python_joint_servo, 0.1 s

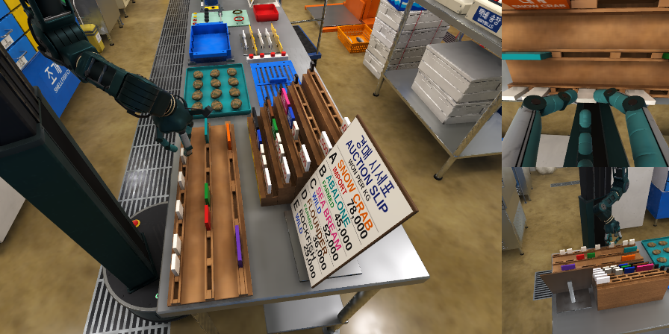R joints 67 -22 110 41 -99 79, 205 -96 877, 2 5 -100, -80 -60 -5, 29, tips 0 -23 153, 20 11 153, -20 11 153. Torso joints 843. Base. Camera 115 -682 1411, 31 58 -75, 87 -49 -3
arm.servo_j([1.167, -0.390, 1.924, 0.722, -1.727, 1.383])
arm.gripper.move(0.029)
arm.move_thumb(0.000, -0.023, 0.153)
arm.move_index(0.020, 0.011, 0.153)
arm.move_middle(-0.020, 0.011, 0.153)
torso.move(0.843)
base.move(0.000, 0.000, 0.000)

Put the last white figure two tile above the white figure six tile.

arm.servo_j([1.168, -0.377, 1.851, 0.717, -1.681, 1.340])
arm.gripper.move(0.025)
arm.move_thumb(0.000, -0.020, 0.153)
arm.move_index(0.017, 0.009, 0.153)
arm.move_middle(-0.017, 0.009, 0.153)
